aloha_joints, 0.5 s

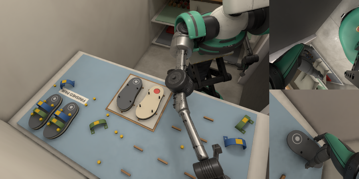R joints 94 31 -53 31 81 -65 -61, 761 -356 882, 20 -19 -96, 67 74 -1, 96, tips 15 -10 124, 23 103 125, 6 104 126, -10 40 66, -21 39 59. L joints -52 15 0 137 -6 -102 59, 12 275 603, -77 -19 -61, -26 -78 57, 96, tips 15 12 123, 21 -106 124, 4 -106 125, -13 -107 122, -28 -104 102. Torso joints 160. Base. Camera 705 -572 1596, -58 5 -81, 23 97 -10
[-0.912, 0.264, 0.000, 2.393, -0.111, -1.784, 1.030, 1.00, 0.015, 0.012, 0.123, 0.021, -0.106, 0.124, 0.004, -0.106, 0.125, -0.013, -0.107, 0.122, -0.028, -0.104, 0.102, 1.640, 0.544, -0.932, 0.544, 1.405, -1.137, -1.072, 1.00, 0.015, -0.010, 0.124, 0.023, 0.103, 0.125, 0.006, 0.104, 0.126, -0.010, 0.040, 0.066, -0.021, 0.039, 0.059, 0.160, 0.000, 0.000, 0.000]

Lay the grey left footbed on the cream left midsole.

[-0.912, 0.264, 0.000, 2.393, -0.111, -1.784, 1.030, 1.00, 0.015, 0.012, 0.123, 0.021, -0.106, 0.124, 0.004, -0.106, 0.125, -0.013, -0.107, 0.122, -0.028, -0.104, 0.102, 1.619, 0.544, -0.926, 0.543, 1.406, -1.119, -1.082, 1.00, 0.015, -0.007, 0.124, 0.024, 0.102, 0.125, 0.006, 0.102, 0.126, -0.010, 0.040, 0.066, -0.021, 0.039, 0.060, 0.160, 0.000, 0.000, 0.000]
